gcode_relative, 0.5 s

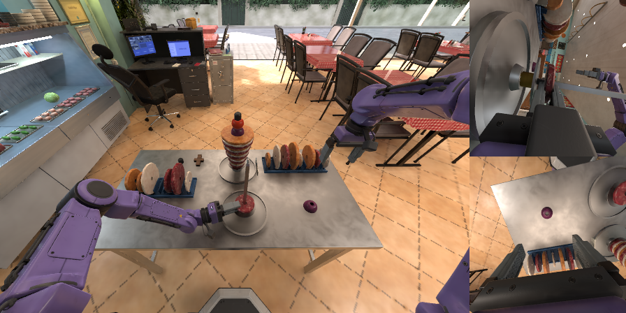R 527 -368 316, 0 0 -100, 0 100 0, 94. L 464 -10 83, 32 -95 0, 1 1 100, 15. Base. Head 0 45. Camera 132 0 716, 71 0 -70, 0 -100 0

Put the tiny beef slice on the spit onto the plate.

T2 G91 G1 X0.6 Y1.2 Z3.4 A0.0 B0.0 C0.0 S30.3
